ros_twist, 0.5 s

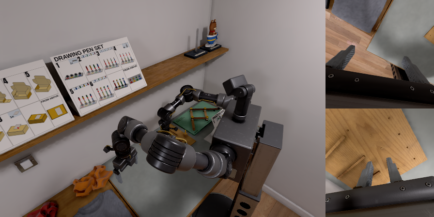R 535 -72 96, -1 0 -100, -71 70 0, 32. L 447 449 430, 0 0 -100, 0 -100 0, 110. Base. Camera 7 826 1201, 42 -69 -59, -87 -49 -4

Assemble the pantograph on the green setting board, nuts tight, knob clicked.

right_twist: {linear: {x: 0.027, y: 0.085, z: -0.032}, angular: {x: -0.01, y: 0.01, z: 0.02}}
right_gripper: {position: 0.032}
left_twist: {linear: {x: 0.000, y: 0.000, z: 0.000}, angular: {x: 0.00, y: 0.00, z: 0.00}}
left_gripper: {position: 0.110}
cmd_vel: {linear: {x: 0.000, y: 0.000}, angular: {z: 0.000}}
